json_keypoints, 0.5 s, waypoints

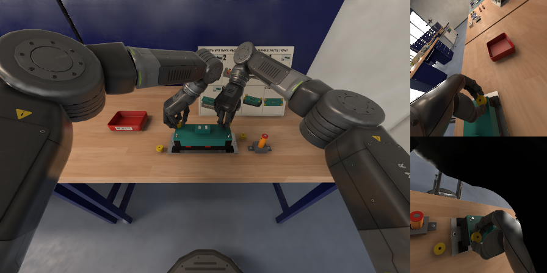R 564 -84 83, 0 1 -100, -81 59 1, 17, tips 15 30 124, 25 62 126, 5 61 125, -10 43 56, -22 42 51. L 562 101 84, 1 0 -100, 28 -96 0, 17, tips 15 -31 124, 24 -63 125, 5 -61 125, -10 -43 56, -22 -42 51. Base. Head 0 36. Camera 166 0 414, 70 0 -71, 0 -100 0
{"right": {"points": [563.6, -86.1, 202.5, 578.9, -95.1, 82.4, 549.3, -73.5, 82.7], "thumb": [15.1, 30.0, 123.8], "index": [24.6, 61.9, 125.9], "middle": [5.4, 61.3, 125.3], "ring": [-10.0, 43.1, 55.8], "little": [-21.7, 41.6, 51.1]}, "left": {"points": [561.3, 100.3, 203.7, 567.0, 83.0, 83.7, 556.8, 118.2, 83.7], "thumb": [15.2, -30.5, 123.7], "index": [24.0, -63.2, 125.0], "middle": [5.3, -61.1, 124.9], "ring": [-10.3, -42.7, 55.9], "little": [-21.8, -41.7, 51.0]}, "base": [0.0, 0.0, 0.000], "head": [0.002, 0.621]}

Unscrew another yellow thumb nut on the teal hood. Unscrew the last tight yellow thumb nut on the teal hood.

{"right": {"points": [564.7, -85.4, 203.5, 574.5, -90.9, 83.5, 555.2, -80.0, 83.5], "thumb": [15.0, 40.5, 120.8], "index": [23.1, 53.9, 123.4], "middle": [5.4, 55.4, 122.9], "ring": [-10.1, 43.4, 55.5], "little": [-21.1, 40.8, 51.8]}, "left": {"points": [560.7, 100.3, 203.6, 565.4, 90.5, 83.6, 556.9, 110.6, 83.6], "thumb": [16.8, -41.2, 120.4], "index": [22.5, -56.5, 123.0], "middle": [5.3, -56.7, 122.8], "ring": [-10.6, -42.4, 56.0], "little": [-21.2, -40.8, 51.7]}, "base": [0.1, 0.0, 0.000]}
